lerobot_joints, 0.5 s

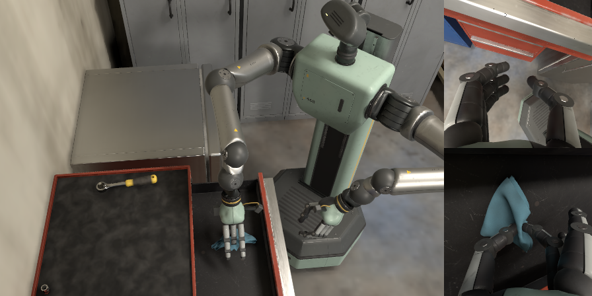R joints 105 8 -106 66 -63 14 108, 686 32 40, 24 25 -94, 66 67 35, 2, tips 0 -7 145, 23 86 142, 0 13 146, -23 79 144. L joints 121 71 -123 134 -42 -7 -154, 502 188 44, 46 -45 -76, -58 -80 13, 30, tips 0 25 145, 23 -23 146, 0 -23 146, -23 -23 146. Torso joints 605. Camera 1232 466 1339, -48 -42 -77, -65 76 -1
{"right_j1.pos": 104.9, "right_j2.pos": 7.7, "right_j3.pos": -105.8, "right_j4.pos": 66.5, "right_j5.pos": -62.8, "right_j6.pos": 13.6, "right_j7.pos": 108.2, "right_grip.pos": 1, "right_thumb_x.pos": 0.0, "right_thumb_y.pos": -7.0, "right_thumb_z.pos": 144.9, "right_index_x.pos": 23.0, "right_index_y.pos": 85.9, "right_index_z.pos": 141.8, "right_middle_x.pos": 0.0, "right_middle_y.pos": 12.6, "right_middle_z.pos": 146.1, "right_ring_x.pos": -23.0, "right_ring_y.pos": 78.8, "right_ring_z.pos": 144.4, "left_j1.pos": 120.8, "left_j2.pos": 71.2, "left_j3.pos": -122.6, "left_j4.pos": 134.0, "left_j5.pos": -42.4, "left_j6.pos": -6.7, "left_j7.pos": -153.7, "left_grip.pos": 23, "left_thumb_x.pos": 0.0, "left_thumb_y.pos": 24.6, "left_thumb_z.pos": 145.0, "left_index_x.pos": 23.0, "left_index_y.pos": -22.7, "left_index_z.pos": 146.4, "left_middle_x.pos": 0.0, "left_middle_y.pos": -22.7, "left_middle_z.pos": 146.4, "left_ring_x.pos": -23.0, "left_ring_y.pos": -22.7, "left_ring_z.pos": 146.4, "t1.pos": 604.8}

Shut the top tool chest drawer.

{"right_j1.pos": 104.9, "right_j2.pos": 7.7, "right_j3.pos": -105.8, "right_j4.pos": 66.5, "right_j5.pos": -62.8, "right_j6.pos": 13.6, "right_j7.pos": 108.2, "right_grip.pos": 33, "right_thumb_x.pos": 0.0, "right_thumb_y.pos": -30.0, "right_thumb_z.pos": 144.8, "right_index_x.pos": 23.0, "right_index_y.pos": 102.8, "right_index_z.pos": 129.2, "right_middle_x.pos": 0.0, "right_middle_y.pos": 29.0, "right_middle_z.pos": 146.8, "right_ring_x.pos": -23.0, "right_ring_y.pos": 102.1, "right_ring_z.pos": 129.4, "left_j1.pos": 120.8, "left_j2.pos": 71.1, "left_j3.pos": -122.6, "left_j4.pos": 134.0, "left_j5.pos": -42.4, "left_j6.pos": -6.7, "left_j7.pos": -153.7, "left_grip.pos": 24, "left_thumb_x.pos": 0.0, "left_thumb_y.pos": 24.4, "left_thumb_z.pos": 144.4, "left_index_x.pos": 23.0, "left_index_y.pos": -23.0, "left_index_z.pos": 146.5, "left_middle_x.pos": 0.0, "left_middle_y.pos": -23.0, "left_middle_z.pos": 146.5, "left_ring_x.pos": -23.0, "left_ring_y.pos": -23.0, "left_ring_z.pos": 146.5, "t1.pos": 604.8}
